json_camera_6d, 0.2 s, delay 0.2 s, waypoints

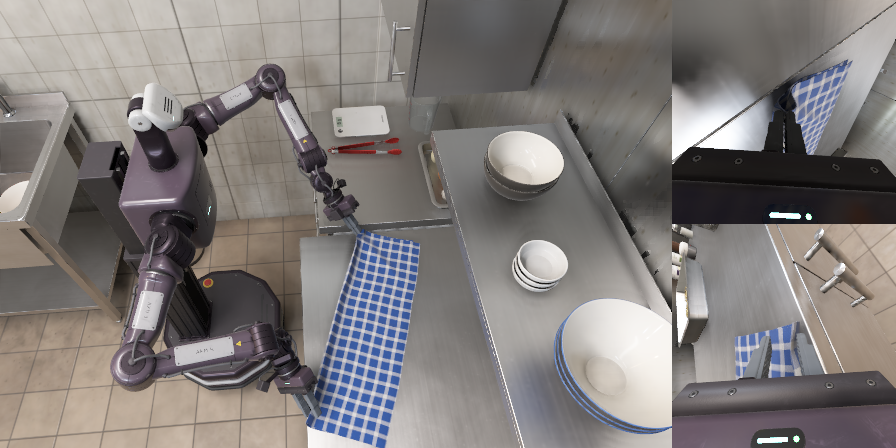R -64 494 1229, 44 89 12, -70 26 67, 30. L 70 20 1570, 57 76 32, 71 -25 -65, 2. Camera 2172, -2 -59 -81
{"right": {"position": [-0.064, 0.494, 1.229], "rotation": [-0.563, 0.379, -0.734, -0.698, 0.258, 0.668], "gripper": 0.030}, "left": {"position": [0.070, 0.020, 1.570], "rotation": [0.412, -0.600, 0.686, 0.714, -0.255, -0.652], "gripper": 0.002}}

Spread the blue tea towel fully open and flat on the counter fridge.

{"right": {"position": [-0.069, 0.482, 1.225], "rotation": [-0.558, 0.373, -0.741, -0.707, 0.254, 0.660], "gripper": 0.030}, "left": {"position": [0.071, 0.020, 1.570], "rotation": [0.410, -0.597, 0.690, 0.721, -0.251, -0.646], "gripper": 0.000}}
